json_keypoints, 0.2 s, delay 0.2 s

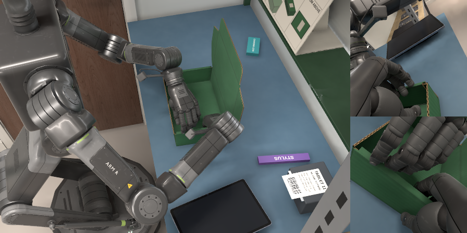R 434 -211 22, 0 0 -100, 14 99 0, 8, tips 15 44 123, 22 68 125, 4 67 125, -13 66 121, -27 67 109. L 349 -159 77, -7 -23 -97, -14 97 -22, 27, tips 15 -27 124, 22 -73 126, 4 -65 125, -12 -67 121, -27 -69 109. Base. Camera 127 -851 1036, 18 60 -78, 94 -33 -4
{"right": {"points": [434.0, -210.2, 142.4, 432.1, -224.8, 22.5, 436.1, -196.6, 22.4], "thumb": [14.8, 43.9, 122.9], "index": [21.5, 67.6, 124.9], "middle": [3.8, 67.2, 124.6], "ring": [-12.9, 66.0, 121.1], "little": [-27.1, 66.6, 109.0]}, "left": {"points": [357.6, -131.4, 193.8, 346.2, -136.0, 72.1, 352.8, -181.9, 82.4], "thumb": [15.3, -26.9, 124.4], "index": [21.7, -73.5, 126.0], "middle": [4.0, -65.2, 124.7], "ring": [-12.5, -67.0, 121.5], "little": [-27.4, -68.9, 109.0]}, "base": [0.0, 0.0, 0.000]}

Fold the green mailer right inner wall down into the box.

{"right": {"points": [434.3, -210.4, 142.3, 432.0, -226.9, 22.4, 436.5, -195.0, 22.2], "thumb": [14.8, 42.9, 122.9], "index": [21.5, 70.0, 124.5], "middle": [3.8, 69.1, 124.7], "ring": [-12.8, 67.9, 121.0], "little": [-27.0, 68.0, 109.0]}, "left": {"points": [358.5, -132.3, 177.7, 347.2, -139.1, 57.4, 351.7, -170.1, 62.9], "thumb": [15.4, -26.8, 124.4], "index": [20.3, -56.6, 123.9], "middle": [4.0, -67.0, 125.3], "little": [-27.5, -68.7, 109.0]}}
